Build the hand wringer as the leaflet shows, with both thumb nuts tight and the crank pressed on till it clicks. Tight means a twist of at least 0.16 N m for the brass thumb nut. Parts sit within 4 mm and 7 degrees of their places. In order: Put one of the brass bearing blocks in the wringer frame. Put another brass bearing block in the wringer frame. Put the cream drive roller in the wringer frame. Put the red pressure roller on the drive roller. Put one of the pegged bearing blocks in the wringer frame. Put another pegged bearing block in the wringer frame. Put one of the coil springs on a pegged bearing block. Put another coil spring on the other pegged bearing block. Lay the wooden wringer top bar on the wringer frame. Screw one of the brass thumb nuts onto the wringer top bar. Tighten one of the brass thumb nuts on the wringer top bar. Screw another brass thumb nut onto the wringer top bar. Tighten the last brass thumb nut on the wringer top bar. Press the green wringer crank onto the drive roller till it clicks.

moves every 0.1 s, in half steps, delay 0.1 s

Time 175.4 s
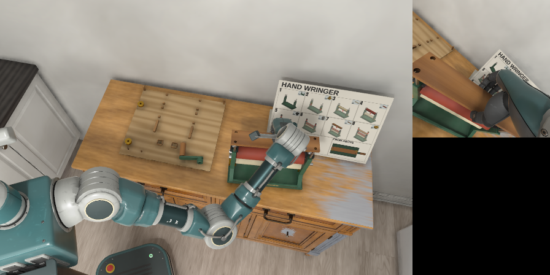C561 R555747384500600500510499599050t515514624i521580625m504580625r488580622l472576609e502730307

hold
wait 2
R498498499t502527494
hold
R497498501
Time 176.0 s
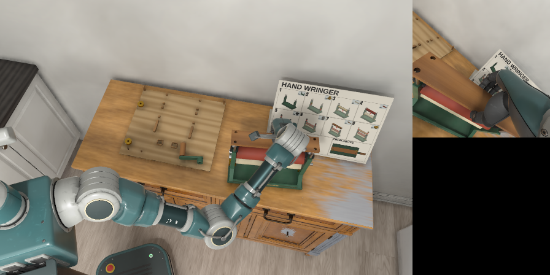C561 R555747384500600501510499599050t515514624i521580625m504580625r488580622l472576609e502730307

hold
hold
hold
R496504499
R496510499
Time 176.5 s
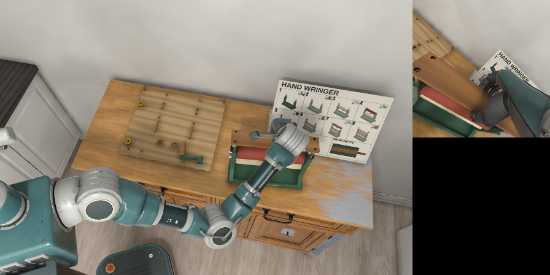C561 R555747385500600501510499599050t516514624i521580625m504580625r488580622l472576609e502730307

R496514499
R496512501
R496510501
R496510499
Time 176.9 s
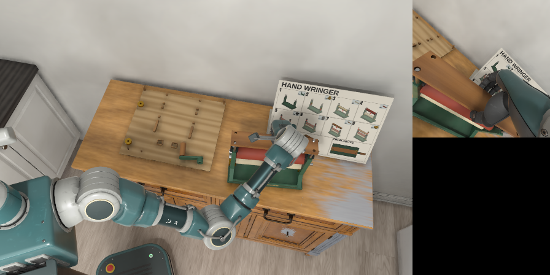C561 R555750385500600500510499599050t515514624i521580625m504580625r488580622l472576609e501731307

R496512499
R496514499
R497514501
R498512499
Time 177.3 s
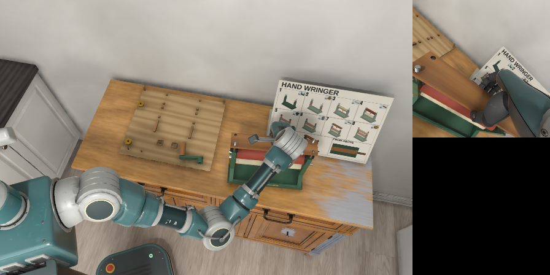C561 R555753385500600500510500599050t515514624i521580625m504580625r488580622l472576609e500732306

R496506499
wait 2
Rt501520497i500489499m500493499r500497500
Rt500507500i500496500m500498500r500499500
Rt500499500i500501500m500501500r500501500l500501500
